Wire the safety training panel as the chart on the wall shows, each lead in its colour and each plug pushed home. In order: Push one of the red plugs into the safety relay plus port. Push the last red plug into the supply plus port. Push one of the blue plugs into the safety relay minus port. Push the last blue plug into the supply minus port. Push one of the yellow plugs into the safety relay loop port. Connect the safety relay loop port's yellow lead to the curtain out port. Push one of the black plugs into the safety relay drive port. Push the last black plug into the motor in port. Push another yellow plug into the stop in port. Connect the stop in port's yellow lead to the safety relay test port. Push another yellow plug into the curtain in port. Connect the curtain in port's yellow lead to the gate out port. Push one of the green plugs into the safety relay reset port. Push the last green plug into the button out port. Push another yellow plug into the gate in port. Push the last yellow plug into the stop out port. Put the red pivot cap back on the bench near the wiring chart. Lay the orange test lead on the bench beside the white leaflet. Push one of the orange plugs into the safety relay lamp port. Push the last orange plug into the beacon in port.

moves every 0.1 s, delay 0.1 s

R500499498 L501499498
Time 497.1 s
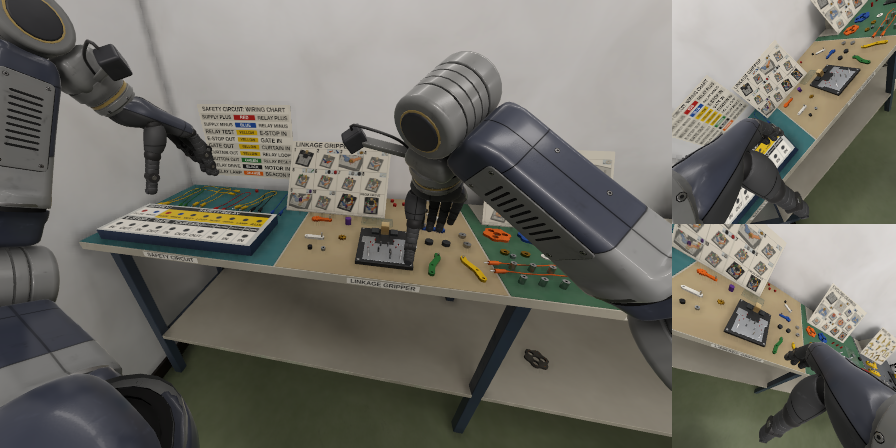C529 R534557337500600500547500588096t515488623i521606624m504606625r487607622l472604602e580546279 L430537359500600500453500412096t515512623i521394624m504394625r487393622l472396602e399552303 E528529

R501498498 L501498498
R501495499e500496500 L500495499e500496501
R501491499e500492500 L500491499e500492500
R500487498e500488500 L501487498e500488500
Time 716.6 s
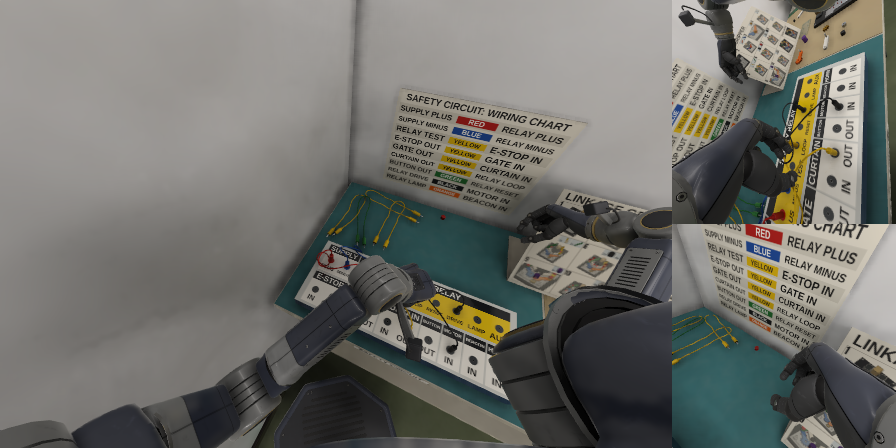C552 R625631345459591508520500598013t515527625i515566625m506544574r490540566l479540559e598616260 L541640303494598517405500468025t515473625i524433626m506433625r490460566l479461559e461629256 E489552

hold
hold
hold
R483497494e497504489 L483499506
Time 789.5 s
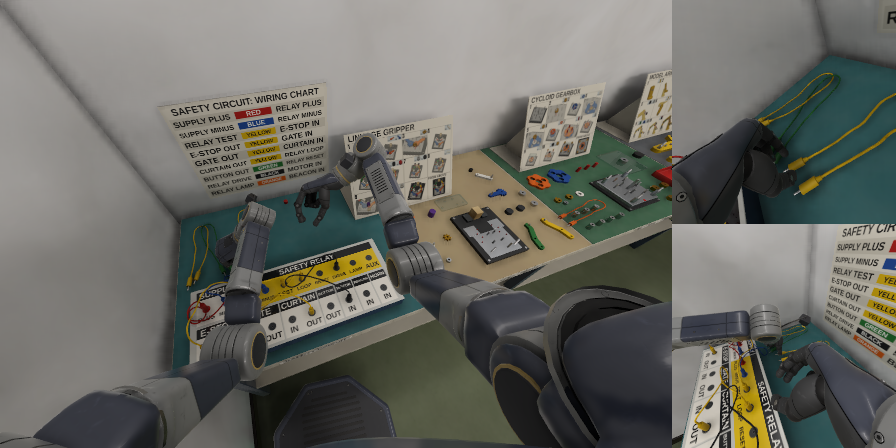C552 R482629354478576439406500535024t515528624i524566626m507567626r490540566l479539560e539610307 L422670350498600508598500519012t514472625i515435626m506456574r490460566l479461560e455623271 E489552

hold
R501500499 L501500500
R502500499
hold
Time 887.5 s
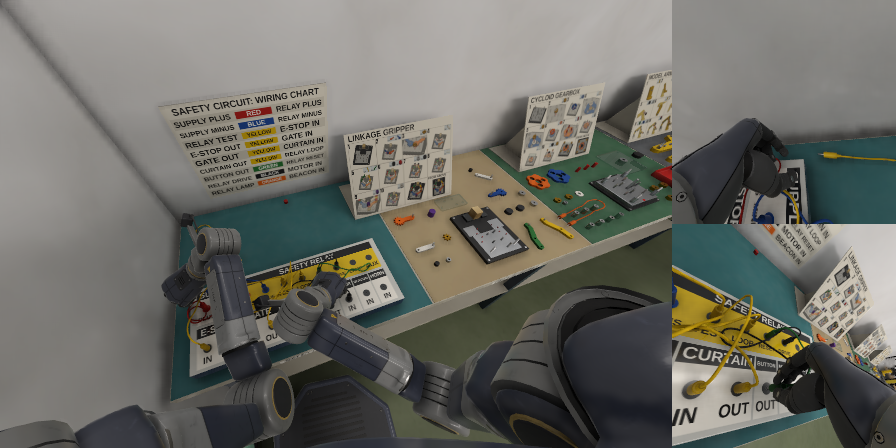C552 R497658310520598496518500598003t515537625i524554625m506556626r490543556l478542550e549635256 L405652317478594526577501564012t515473625i515434626m506457574r490459566l479461560e468629253 E489552

R501502499
R500502498
R500502498
R500502499
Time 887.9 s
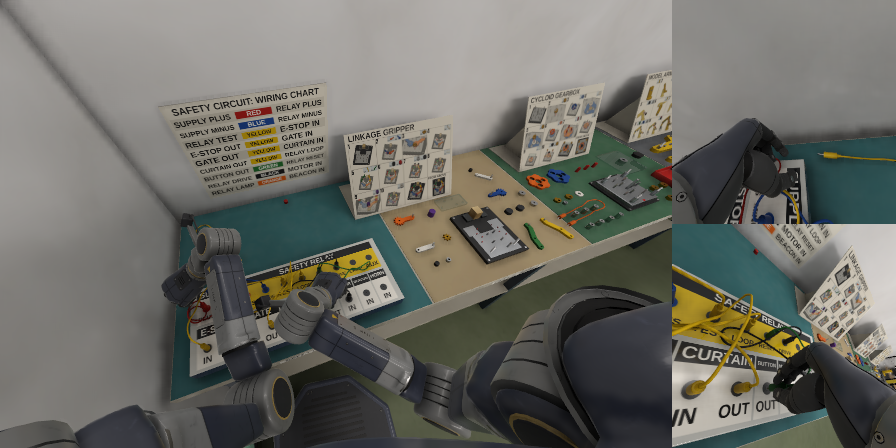C552 R496658310520598496518500598003t515537625i524553625m506556627r490543556l478542550e549635256 L405652317478594526577501564012t515473625i515434626m506457574r490459566l479461560e468629253 E489552

hold
hold
R501503498
R501504498
R501506498t501516494i498493497
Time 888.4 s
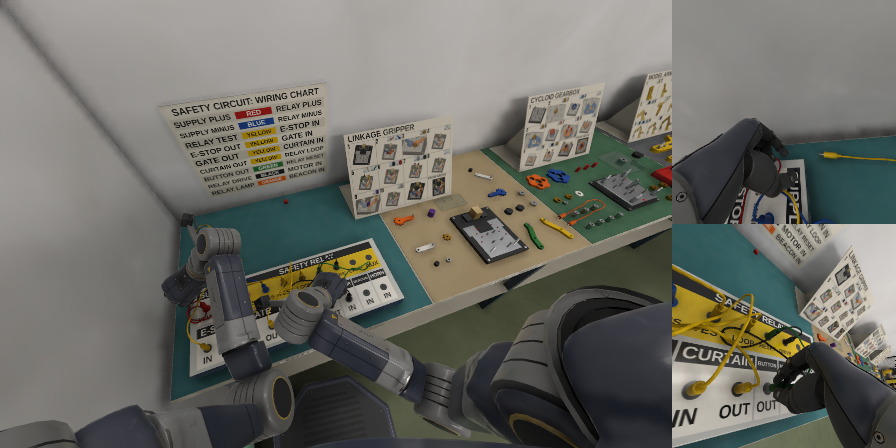C552 R496658310520598496518500598003t515537625i524553625m506556626r490543556l478542550e549635256 L405652317478594526577501564012t515473625i515434626m506457574r490459566l479461560e468629253 E489552

R501507498
R501506498t501515495i498494498m500490496
hold
R501502499t501511497i499497499m500494497r500499502l500499501
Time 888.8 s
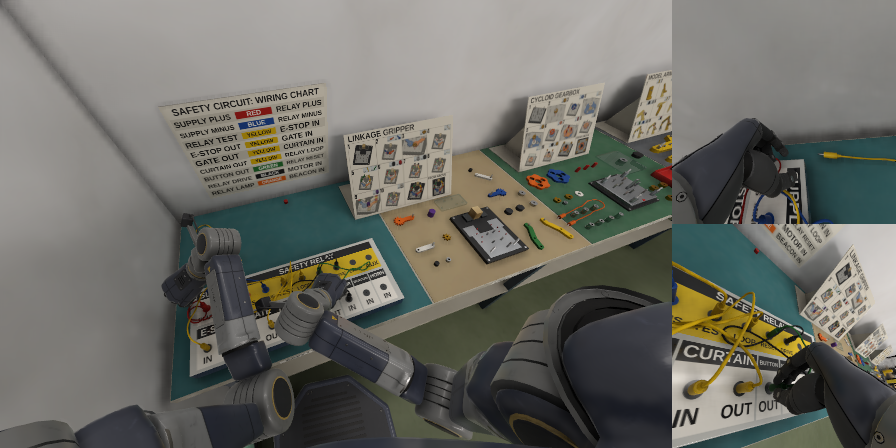C552 R496660310520598497518500598003t515537625i524553625m506556626r490543556l478542550e549635256 L405652317478594526577500564012t515473625i515434626m506457574r490459566l479461560e468629253 E489552

R501499499t500502499i500503500m499500498r500499504l501499503
R501494498t500497500i500507500m499505499r500498508l501498507
R501490498t500496500i500507500m500505499r500499505l500499505
R501492498t500496500i500506500m500504499l500499503
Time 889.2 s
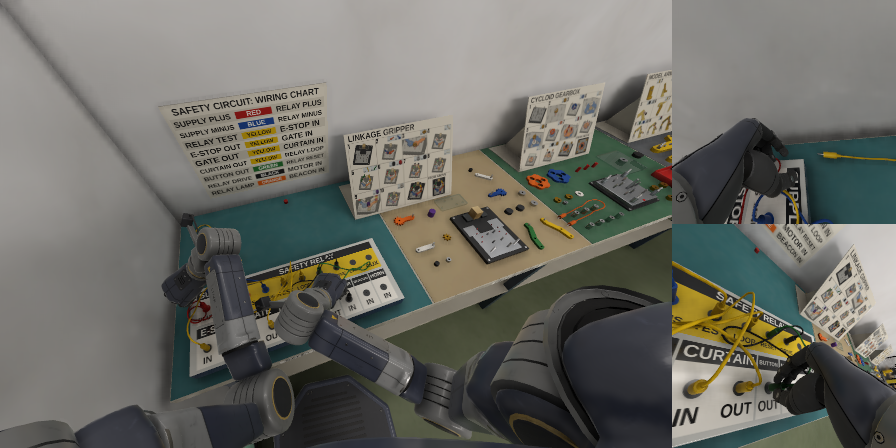C552 R496659310520598496518500598007t515536625i524557625m506559626r490541560l479540554e549635256 L405652317478594526577501564012t515473625i515434626m506457574r490459566l479461560e469629253 E489552

Ri500503500m500502500r500500502l500500502
Rt500499500i500501500
Rt500506500i500496500m500496500r500500503l500500503
Ri500495500m500495500
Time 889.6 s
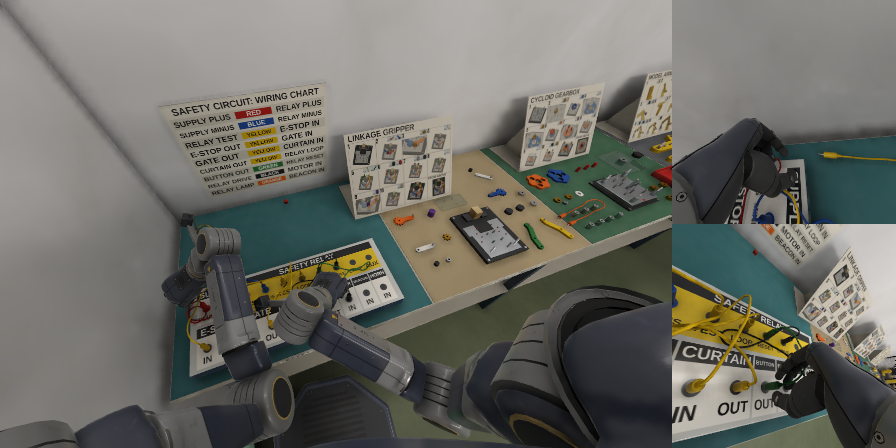C552 R497657310520598496518500598015t515532625i524562625m506562625r490541564l479540558e549635256 L405652317478594526577501564012t515473625i515434626m506457574r490459566l479461560e468629253 E489552

Rt500506500i500495500m500495500
Rt500506500i500495500m500495500
Rt500505500i500499500m500495500
Rt500501500m500495500
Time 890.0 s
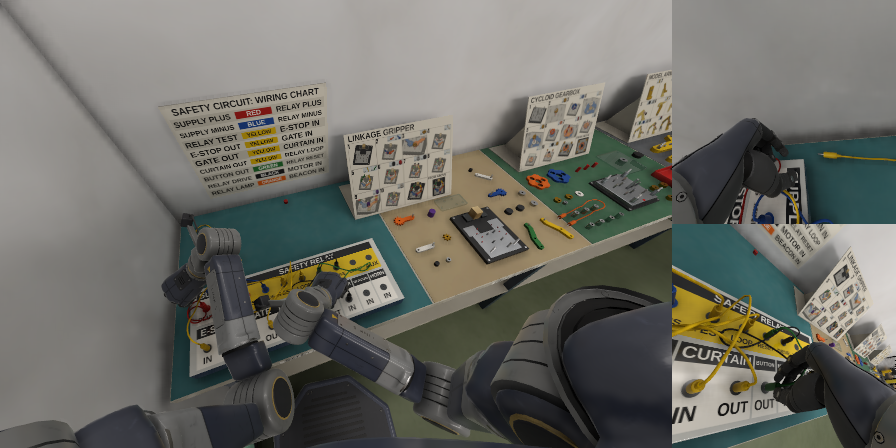C552 R496657310520598496518500598003t515539625i524557626m506555625r490541566l478539560e549635256 L405652317478594526577501564012t515473625i515434626m506457574r490459566l479461560e468629253 E489552

Rm500495500
Rt500499499m500494500
Rt500503499i500498500m500499500
Rt501509498i499496499m500499499r500500499l501500499
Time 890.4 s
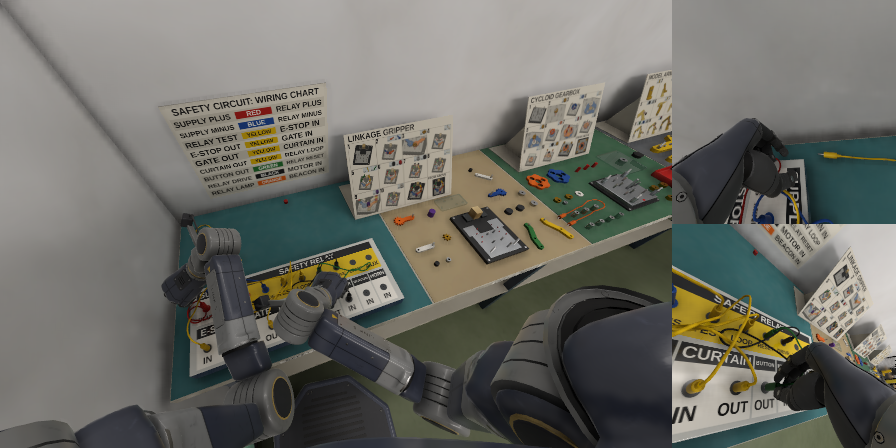C552 R496657310520598496518500598001t515538625i524558626m506550626r490541566l478539560e549635256 L405652317478594526577501564012t515473625i515434626m506457574r490459566l479461560e468629253 E489552

Rt501511497i499495498m500498497r500500497l500500497
R501501499m500497498
R501502499r500500497l500500497
R501505499r500500497l501501498
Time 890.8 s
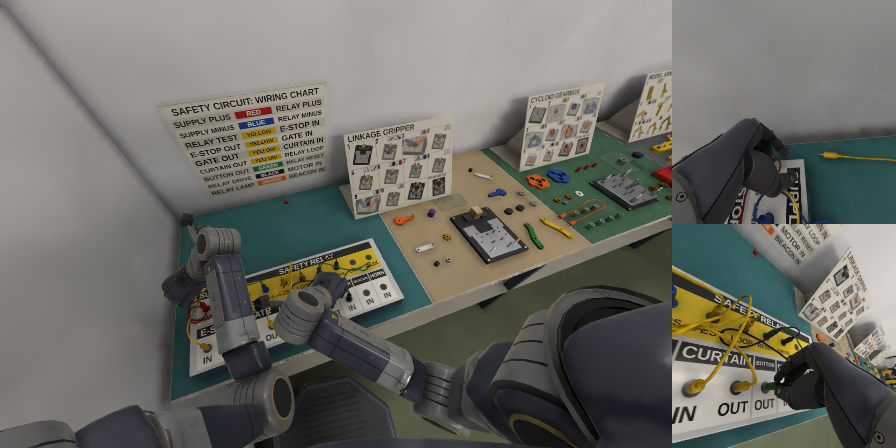C552 R497657310520598496518500598000t515542624i524557626m506550624r490541563l478539558e549635256 L405652317478594526577501564012t515473625i515434626m506457574r490459566l479461560e468629253 E489552

R501508498l501501498
R502510498i499495499r499501498l500501498
R502512498
R503513498
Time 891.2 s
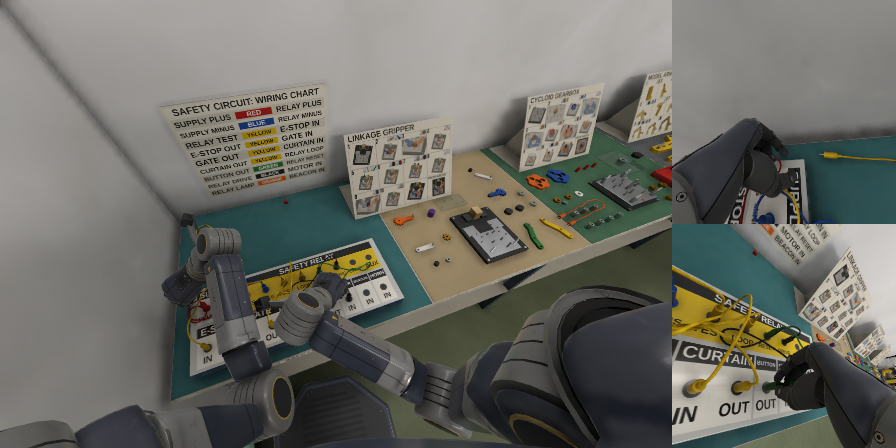C552 R496659310520598497518500598000t514542624i524557626m506548624r490541560l479541555e549635256 L405652317478594526577500564012t515473625i515434626m506457574r490459566l479461560e468629253 E489552

R503512498
hold
R503511498
hold
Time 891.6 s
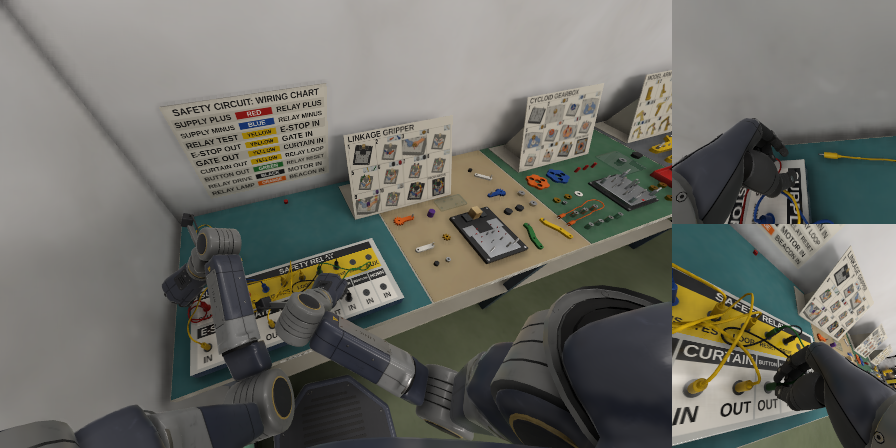C552 R496659310520598497518499598000t514541624i524557626m506548623r490541560l478541554e550635256 L405652317478594526577500564012t515473625i515434626m506457574r490459566l479461560e468629254 E489552

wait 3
R502505499t501507498i499497499m500502501r500500501l501499501
R501499500t501499500i499502500m500509502r500500502l500500502
R501498500t501489500i500507499m500514501r500499505l500500502
R501498500t501495500i499500500m500508501r500499505l500500502
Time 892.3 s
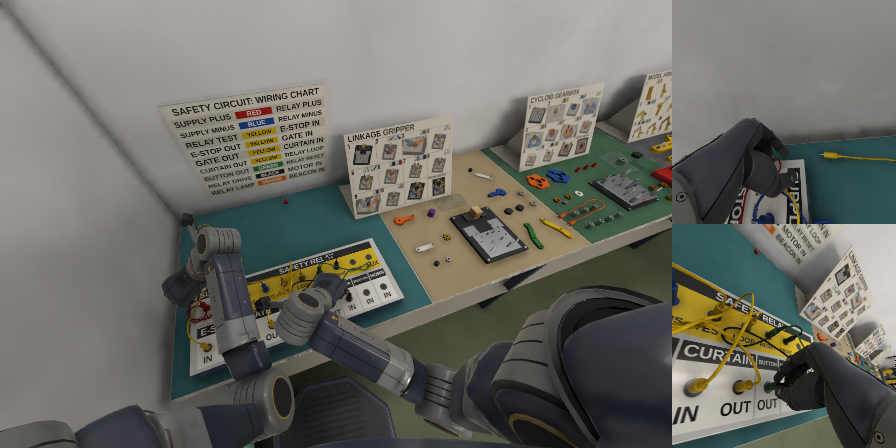C552 R496658310520598496518500598000t514541624i524558626m506550624r490541561l479540555e549635256 L405652317478594526577500564012t515473625i515434626m506457574r490459566l479461560e469629253 E489552

R501496499t501488500i500507500m500511501
R500492498t500495500i500502500m500505501l500500502
R500488498t500488500i500511500m500512500
R500485499t500498500i500503500m500503500l500500501
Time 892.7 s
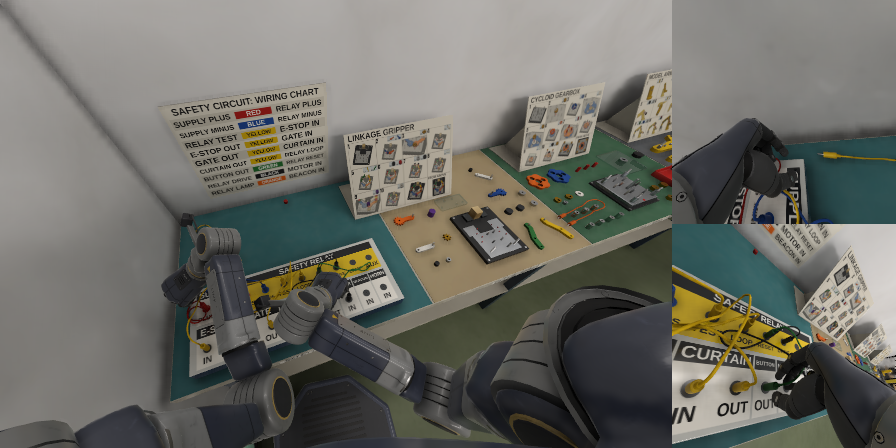C552 R497657310520598496518500598018t515530624i524563625m506564625r490540566l478540557e548635256 L405652317478594526577501564012t515473625i515434626m506457574r490459566l479461560e468629253 E489552

R500480500t500491500i500509500m500509500l501499501
R500477499t500492500i500508500m500508500 L500498500
R500478499m500509500 L501494501
R500482500m500506499e488499500 L502489502
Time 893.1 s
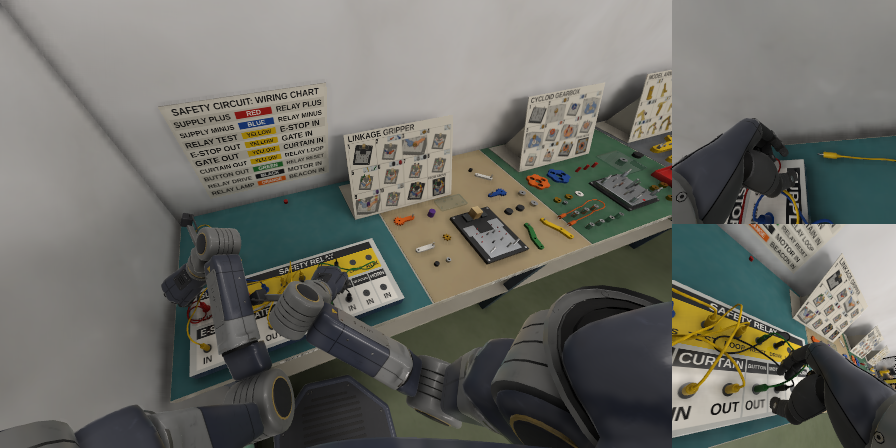C552 R496648310520598496518500598037t515521624i524573625m506573626r490540566l479540559e545635260 L405652317478594526577501564012t515473625i515434626m506457574r490459566l479461560e469629253 E489552

R500484500e485499490 L503486503
R500484498501500500500m500500499e483499486 L504486505
R501481499m500498501e479498484 L507486513
R501478499m500498501e474496484 L511485522
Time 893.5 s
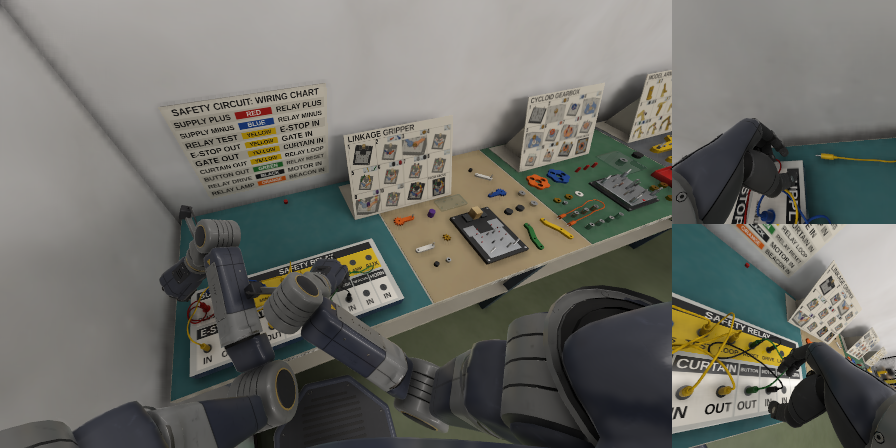C552 R496641310520598497518500598045t515518624i524576626m506579625r490540566l479539559e539634257 L406647319478594526577501564012t515473625i515434626m506457574r490459566l479461560e470627257 E489552

R501482499498498501500t500505500i500495500m500494501e480496488 L515486529
R502491501496492505500m500489500e495498494 L518489535
R502497504495488508500t500505500i500495500m500494500 L520495539
R501499506495486509500t500504500i500494500m500494500 L521503540
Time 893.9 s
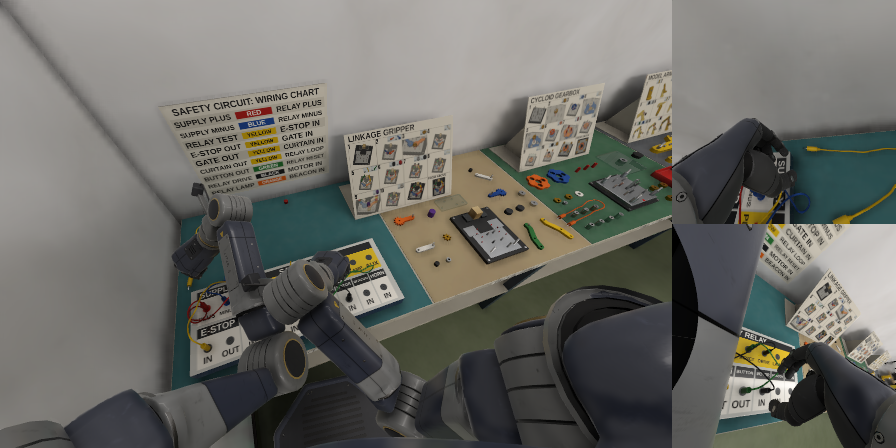C552 R497633310517598495512503599037t515521624i524573626m506572626r490540566l479539559e532633252 L412641332478594526577501564012t515473625i515434626m506457574r490459566l479461560e475620268 E489552

R501499509495486509500t500504500i500495500 L519515535
R500498513495487509500t500504500 L514529526
R498497516495487510500t500504499i500498499m500497499 L508538516
R497496519495486510500t500502500i500499500m500500499 L504540509
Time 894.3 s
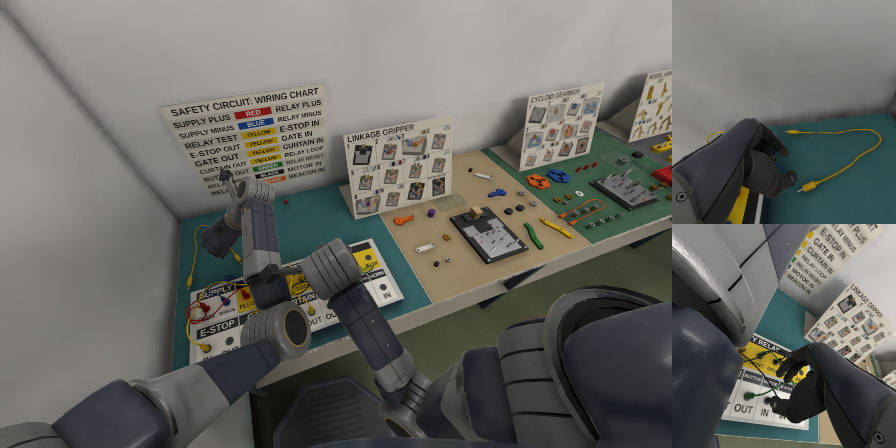C552 R496633315503599488487512598026t515526625i524567625m506566626r490540566l479539559e532633253 L420650348477594525577501564012t515473625i515434626m506457574r490459566l479461560e473613278 E489552

R498496522496486509500 L502537503
R498496524496487509500m500501500 L502532500
R498496526495487510500 L501525499e498501501
R497495528495486510500 L501518499e499499502
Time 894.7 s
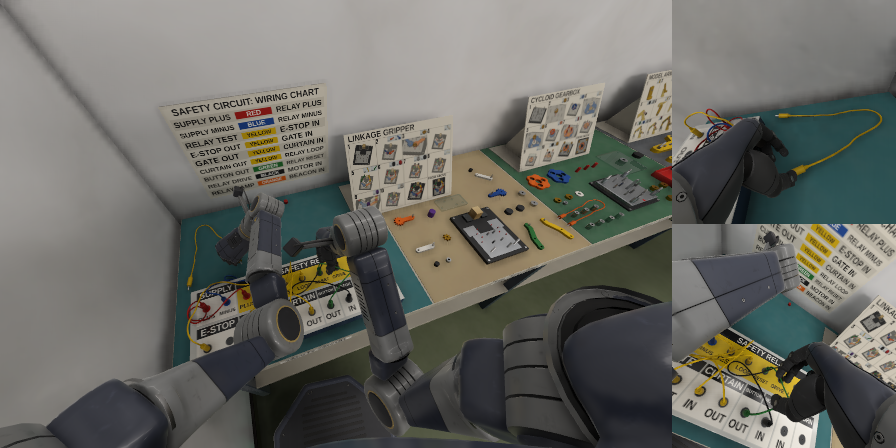C552 R494631325493598480465516592024t515527625i524566626m506566625r490540566l479539559e524630261 L421666350477594526577501564012t515473625i515434626m506457574r490459566l479461560e471614278 E489552

R497495529495486509500 L501511500
R497496530495487509500
R497496529496487509500
R497496527496486509500 L500499498
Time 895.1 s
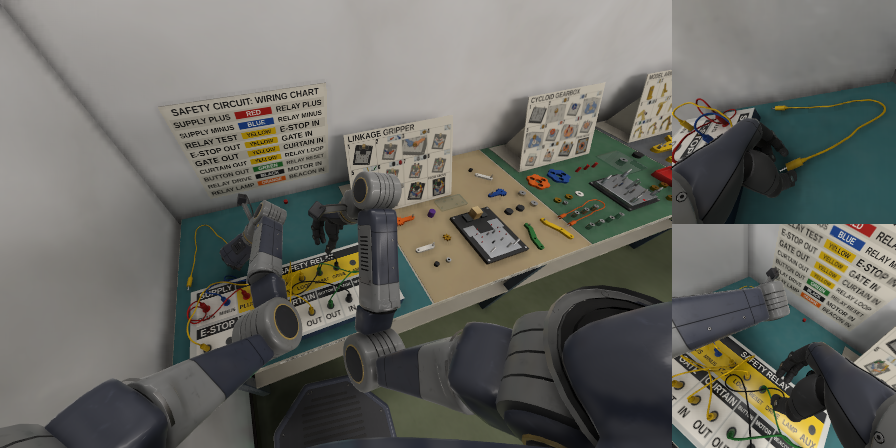C552 R493629337485594470446517582024t515527625i524566626m506566625r490540566l479539559e517625272 L421670350478594526577501564012t515473625i515434626m506457574r490459566l479461560e471614278 E489552

R498496525495486510500
R498496524495487510500
R498497521496487509500
R498498518496487509500
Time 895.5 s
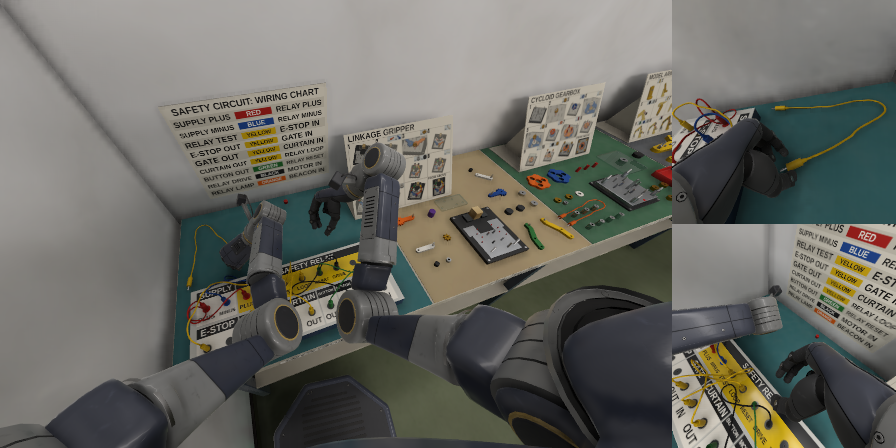C552 R491628349479589459427514567024t515527625i524566626m506566625r490540566l479539559e514616288 L421670350478594526577501564012t515473625i515434626m506457574r490459566l479461560e471614278 E489552

R498499515495487509500
R498500511495487509500
R499500508495487509500
R500501505495487509500
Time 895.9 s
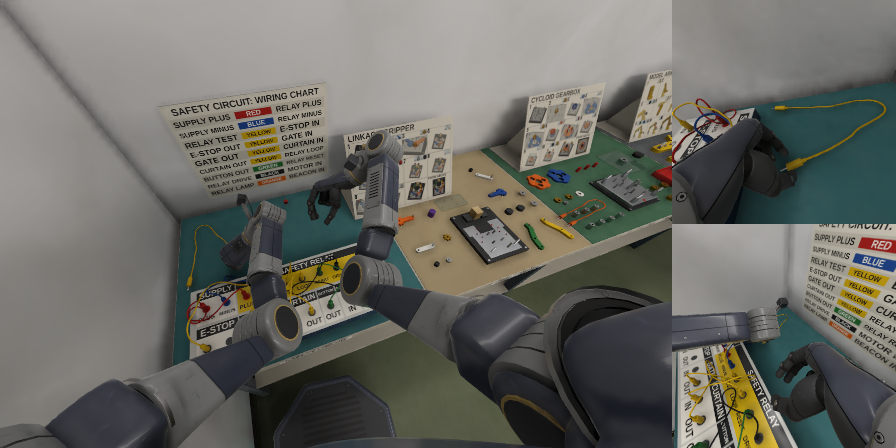C552 R490627355477582447413507549024t515527625i524566626m506566625r490540566l479539559e517608300 L421670350478594526577501564012t515473625i515434626m506457574r490459566l479461560e471614278 E489552

R500501502497489508500
R500500500499495504500
hold
hold
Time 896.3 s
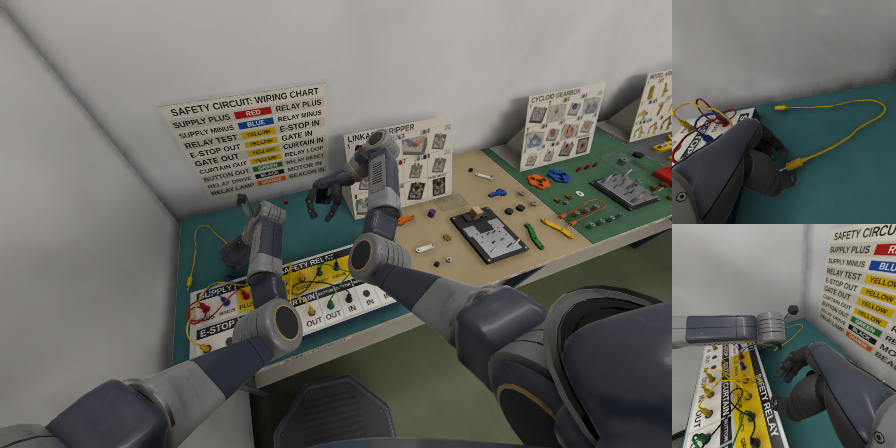C552 R490628357477576440406500535024t515527625i524566626m506566625r490540566l479539559e520603306 L421670350478594526577501564012t515473625i515434626m506457574r490459566l479461560e471614277 E489552

hold
R500500498500500500500
R499500498 L499499500
hold
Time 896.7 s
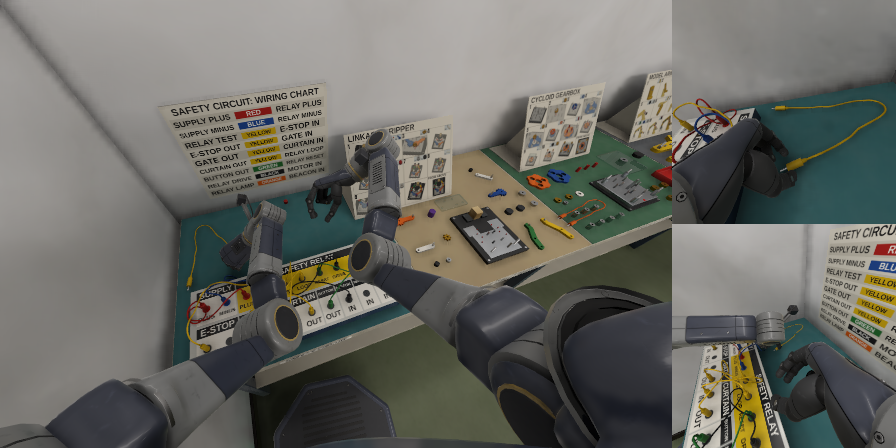C552 R490628357477576440406500535024t515527625i524566626m506566625r490540566l479539559e520603306 L421670350478594526577501564012t515473625i515434626m506457574r490459566l479461560e471614278 E489552

hold
hold
L500506497500502500500
L501513496
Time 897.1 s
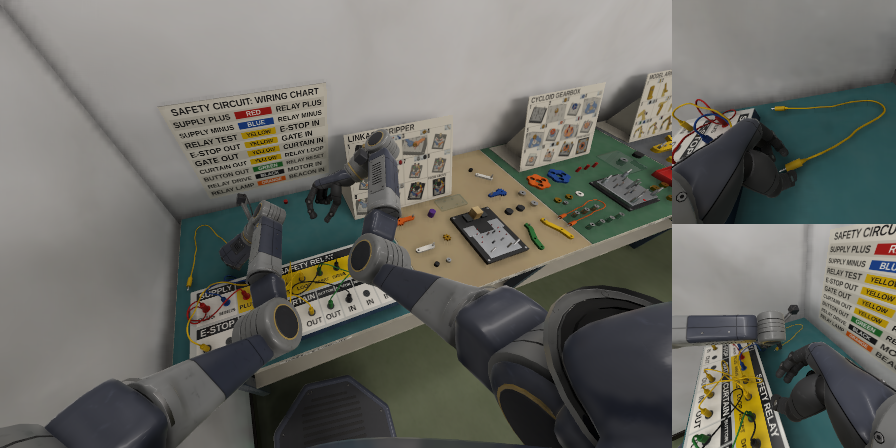C552 R490628357477576440406500535024t515527625i524566626m506566625r490540566l479539559e520603306 L421670350478594526577501564012t515473625i515434626m506457574r490459566l479461560e471614278 E489552

L501513497
L500509498500501500500t500495500i500506500
L500505498t500494500
Li500507500
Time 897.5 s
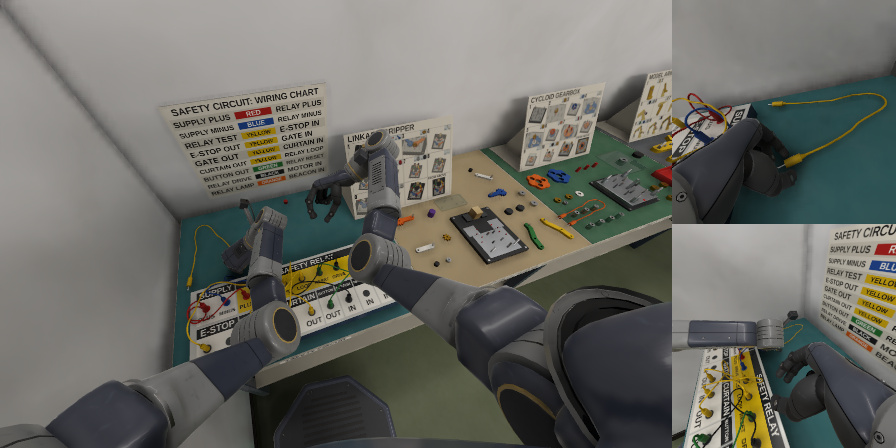C552 R490628357477576440406500535024t515527625i524566626m506566625r490540566l479539559e520603306 L421674350478594527578500562009t515471625i515437626m506457574r490459566l479461560e470615277 E489552

L498506498t500494500i501507500
Lt499493499i501507499
R499499499 Lt499493499i501507499
L497506497t500495499i501504499
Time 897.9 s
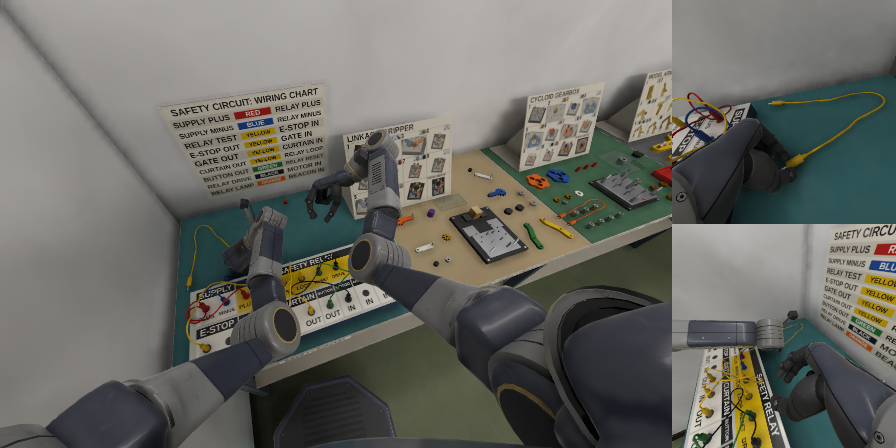C552 R489628357477576440406500535024t515527625i524566626m506566625r490540566l479539559e520603307 L421674350479594527578500562003t516469625i516444626m506457574r490459566l479461560e469615277 E489552

Lt500491497i501507497m500500498r500500498l500499498
Lt500488496i501509496m501500497r500500497l500500497
Ll501500497
Li501508498m500500497r500500497l501500497
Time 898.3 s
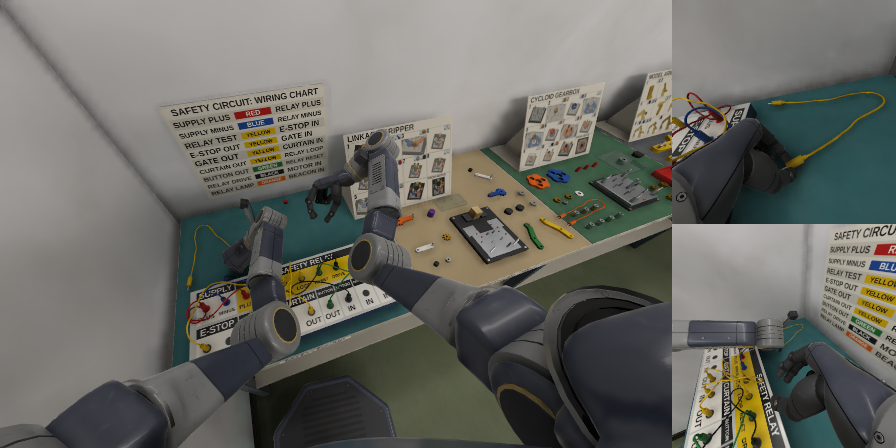C552 R490628357477576440406500535024t515527625i524566626m506566625r490540566l479539559e520603307 L421674350479594527578500562002t516468625i516445625m506457572r490459564l479461558e469615277 E489552

Lm500500497r500500497
L497504497t500489497m500500497l500500498
L498496498m500500497r500500497l500500498
L500488501500500500500
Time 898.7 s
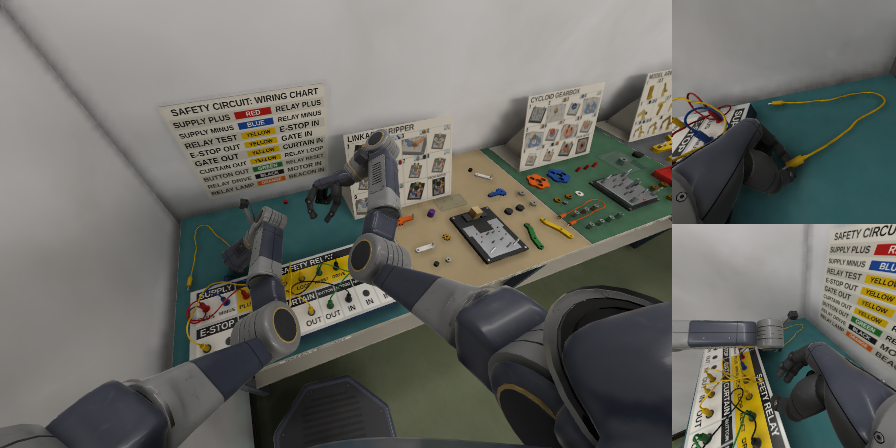C552 R490628357477576440406500535024t515527625i524566626m506566625r490540566l479539559e520603307 L421674350479594527578500562002t516468624i516445626m507457568r490460561l479461555e469615277 E489552

L504483506504505501500t501491498i501508497m500500497r500499497l500499498
L508484506507510502500t502494499i501505498
L511487506508512502500m500499499l500499500
L512490508509514502500m500499501r500499501
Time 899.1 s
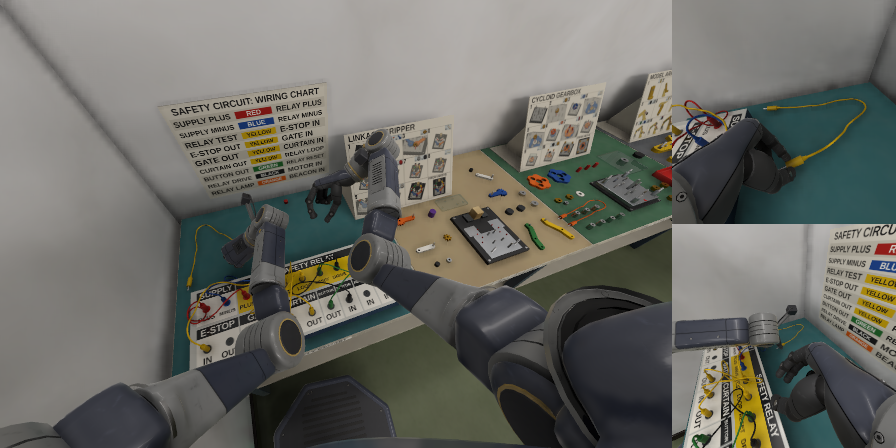C552 R490627357477576440406500535024t515527625i524566626m506566625r490540566l479539559e520603306 L424668352480592535584497554002t515467625i516444626m506456565r490459558l479460553e472617273 E489552

L514493510510515501500m500500502l500500502
L516494511510514501500
L518495512510514502500
L520496513511515502500
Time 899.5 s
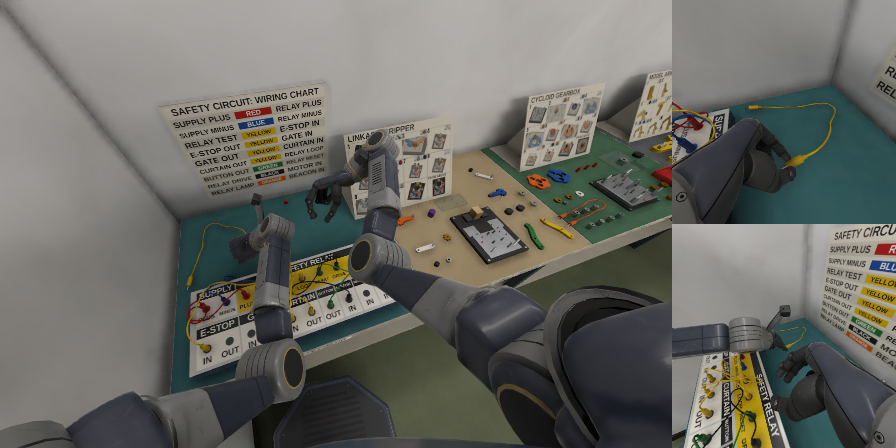C552 R490628357477576440406500535024t515527625i524566626m506566625r490540566l479539559e520603306 L431665358488585552594493534002t516467625i516444626m507456567r490458559l478460554e473622264 E489552

L523496514511515501500m500500501r500501501
L524496514510514501500e499505489
L525497515510514502500e499504491
L527497515510515502500
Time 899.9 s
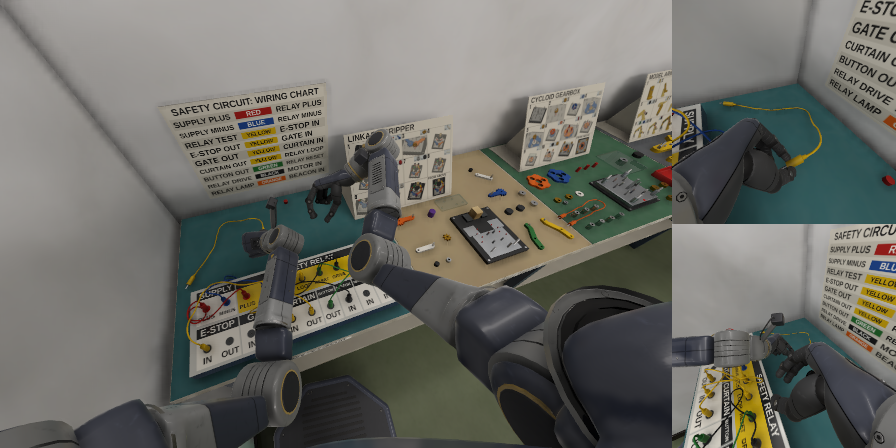C552 R490627357477576440406500535024t515527625i524566626m506566625r490540566l479539559e520603306 L443663367501574567599492507002t516467625i516444626m507456568r490459560l478460555e471627256 E489552

L528497515510515501500
L529497516510514501500
L529497515510514501500t500493498i501507498m500500499
L529496514511515501500t500494498i501506498r500499499
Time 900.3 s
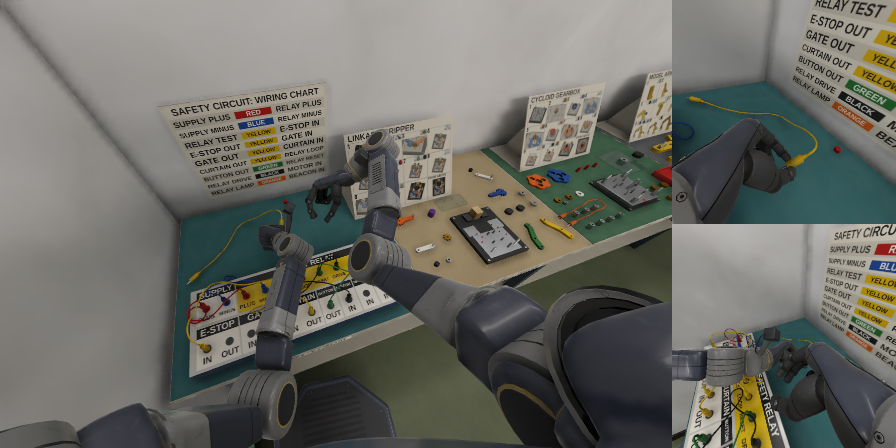C552 R490627357477576440406500535024t515527625i524566626m506566625r490540566l479539559e520603306 L457661375516563576599495484002t516467625i516444626m507456568r490459560l478460555e469628253 E489552

L529496514510515502500t500493498i501507498l500500499
R502499499 L529497513509513502500t501494498i501506498
R511497501 L529495511506508501500t501494499
R521494503 L528494509503503500500r499500501l501500501
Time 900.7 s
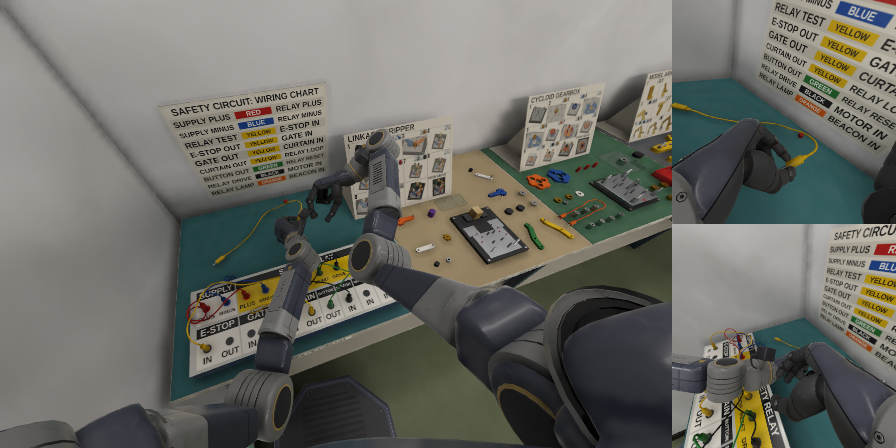C552 R491627357477576440406500535024t515527625i524566626m506566625r490540566l479539559e521603306 L469660381528555579594500467002t516467624i516444626m507456567r490458559l478460554e468628253 E489552

R527491504e532506509 L529493509m500500501
R531490504e550511509 L530492507
R534491503e553507509 L532490505
R519492499e535503505 L531487497
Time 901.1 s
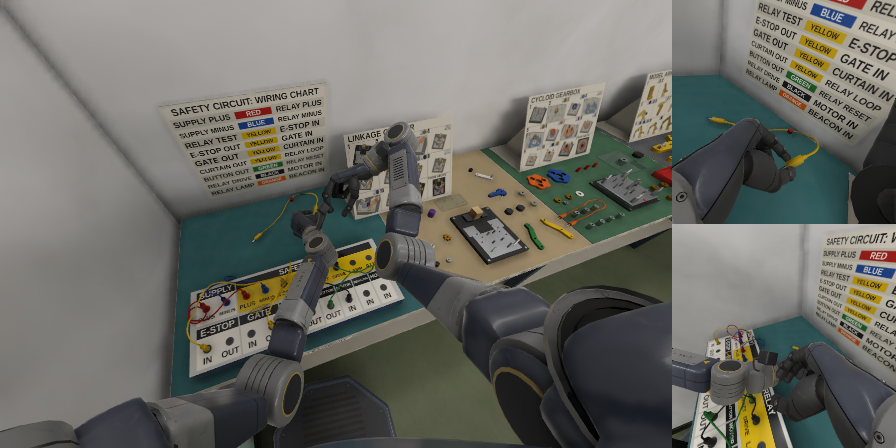C552 R503624359478577440406500535024t515527625i524566626m506566625r490540566l479539559e533605309 L482657384529553580594501465002t516467625i516444626m507456568r490458560l479460555e472625258 E489552

R495496494e510504499 L528482486
R472500490e492505495 L515481474
R458504488 L498484465
R455507488 L486487462
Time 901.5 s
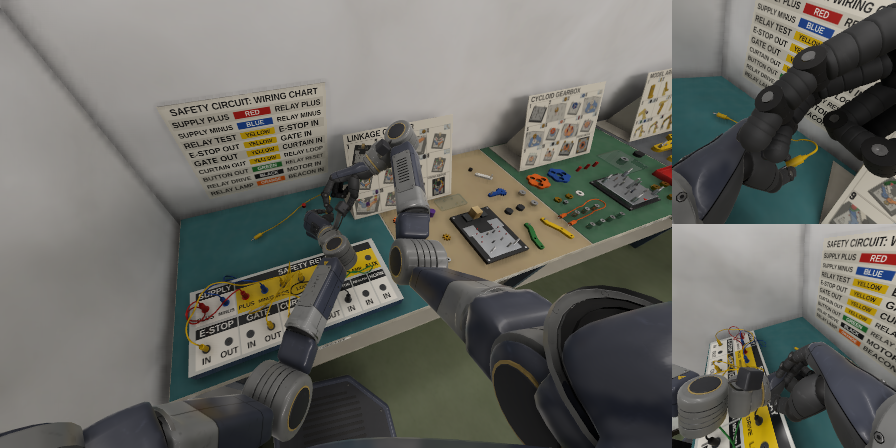C552 R496623357477577440406500535024t515527625i524566626m506566625r490540566l479539559e537608308 L491649375529553580594501466002t516467625i516444626m507456568r490458560l479460555e474627251 E489552

R458509489 L480490463500501500500t501492498i501507498m500500499r500500499l500500499
R464508491 L477493464t501491497i501508497m500500498
R470507493 L475495465i501509497r500500498l500499498
R481505495 L473496466t501490497i501510497m500500497r500499498
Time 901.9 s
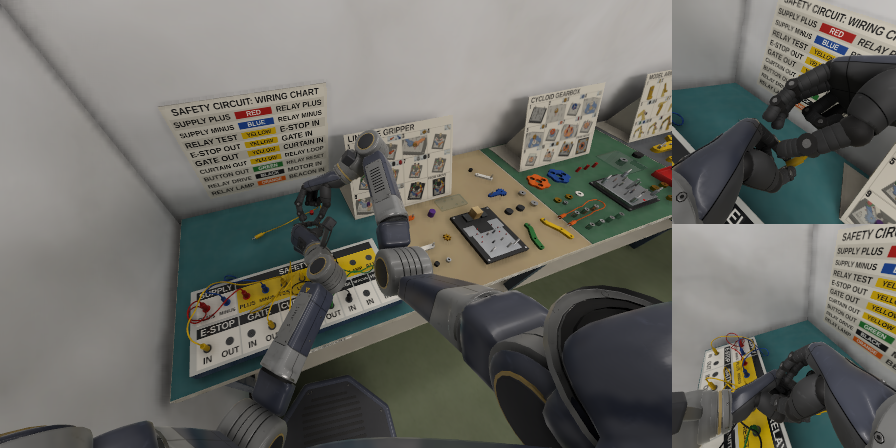C552 R481626353478576440406500535024t515527625i524566626m506566625r490540566l479539559e533610306 L483646361530553579594501465002t516467625i516444626m507456567r490458560l478460554e466632241 E489552

R493502497 L472497467r500499497l500499498
L475498470m500499498
L479499475m500499498
L486500485
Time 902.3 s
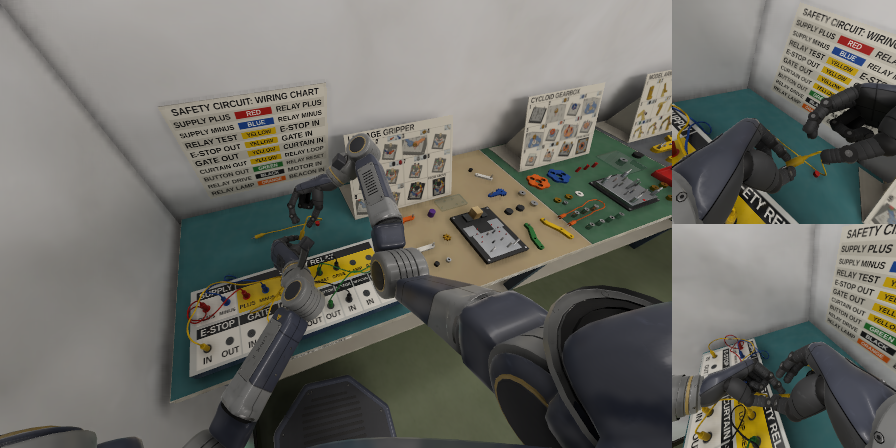C552 R478628353477576440406500535024t515527625i524566626m506566625r490540566l479539559e531610305 L471644346530553579594501465002t516467625i516444626m507455564r490457557l478459552e446635229 E489552

L494500494t501492498i501508497
Lt501495499i501505498m500500501r500500501
Lm500501503r500501502l501501502
hold
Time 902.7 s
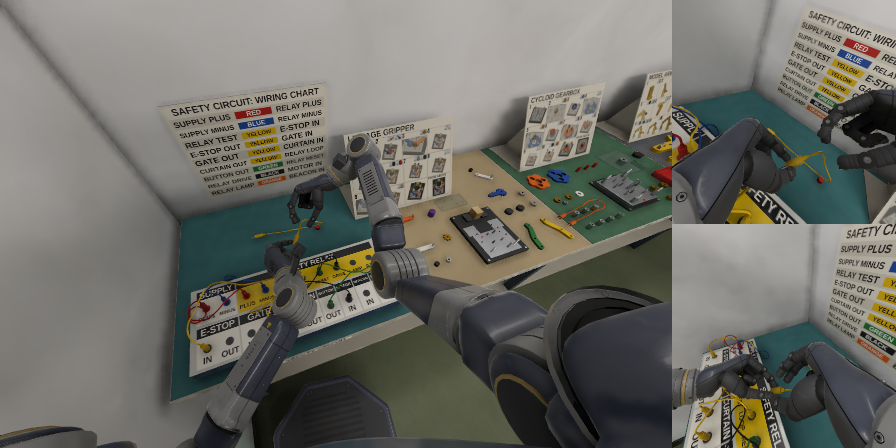C552 R478628353477576440406500535024t515527625i524566626m506566625r490540566l479539559e531610305 L470645345530553579594501465003t516467625i516444626m507455564r490458558l478459552e444635227 E489552

Lm500501503r500501502l501501502
R498501499
R494506501498501501500
R491511502497501501500
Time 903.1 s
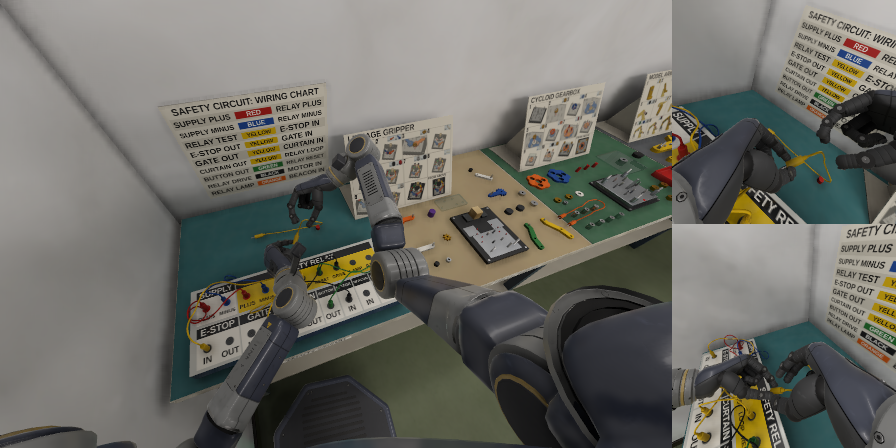C552 R477629353477575439407500536024t515527625i524566626m506566625r490540566l479539559e531610305 L470645345530553579594501465002t516467625i516444626m507456567r490459560l479460554e444635228 E489552

R492514501497501501500
R494516499
R496518496
R498518493
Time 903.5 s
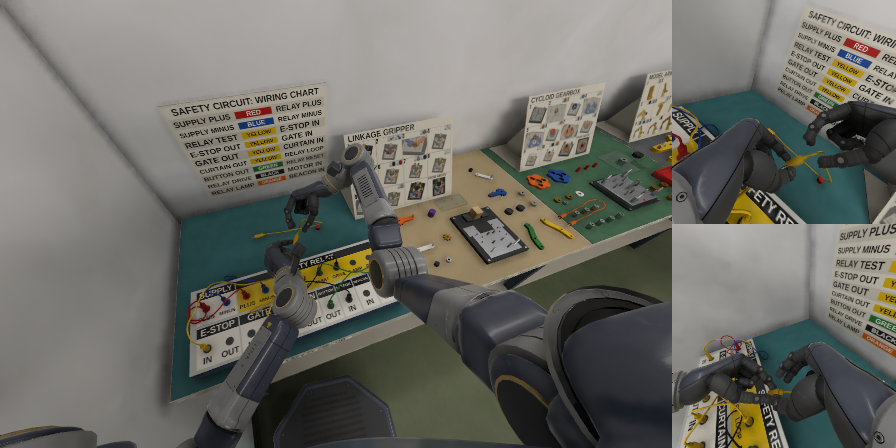C552 R474636353475573437407500536024t515527625i524566626m506566625r490540566l479539559e530610305 L470645345530553579594501465002t516467625i516444626m507456567r490459560l479460554e444635227 E489552

R498515492
R498510493t500506500i500495500m500496500
R499506495
R499503497i500494500m500496500
